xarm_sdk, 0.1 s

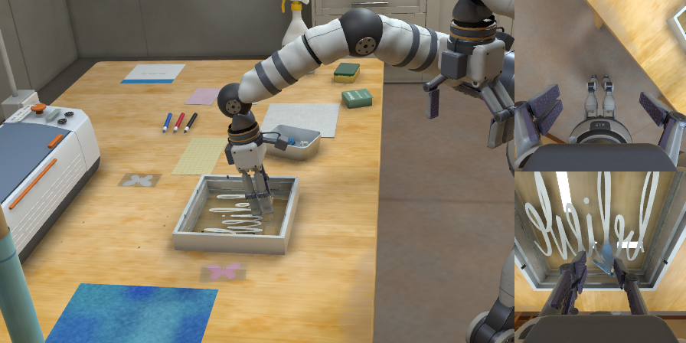R 467 -403 46, -13 12 -98, -71 -70 0, 46. L 343 -1 308, 0 0 -100, 0 -100 0, 120. Camera 1111 598 773, -47 -74 -48, -82 57 -8
right.set_servo_cartesian([466.9, -403.0, 45.8, 179.8, 10.2, -45.3])
right.set_gripper_position(326)
left.set_servo_cartesian([343.5, -1.3, 307.6, 179.9, 0.0, 0.0])
left.set_gripper_position(850)

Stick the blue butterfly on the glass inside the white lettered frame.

right.set_servo_cartesian([464.9, -411.2, 51.8, 179.8, 10.3, -45.3])
left.set_servo_cartesian([343.5, -1.2, 307.7, 179.9, 0.0, 0.0])
